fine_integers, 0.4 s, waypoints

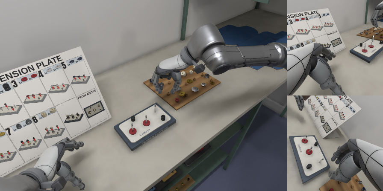R 545 -252 125, 0 0 -100, 87 49 0, 29, tips 15 28 134, 26 73 135, 7 74 135, -11 43 72. L 532 127 78, -6 -46 -89, -91 40 -15, 104, tips 9 10 133, 25 -112 135, 6 -113 135, -11 -113 131. Base. Camera 189 160 601, 56 -47 -68, -67 -74 -4
54487,-25183,12545,15865,27089,65,2890,1491,2839,13415,2577,7332,13540,694,7366,13539,-1061,4345,7178,53197,12684,7831,14849,-23642,5243,10370,877,991,13309,2487,-11246,13485,647,-11256,13531,-1137,-11328,13127,0,0,0

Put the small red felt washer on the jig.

54533,-31813,11424,15955,27035,28,2888,1460,2769,13454,2596,7411,13542,696,7354,13541,-1059,4347,7113,53206,12719,7811,14866,-23645,5195,10370,877,991,13309,2492,-11246,13485,647,-11256,13531,-1140,-11329,13127,-2,2,5
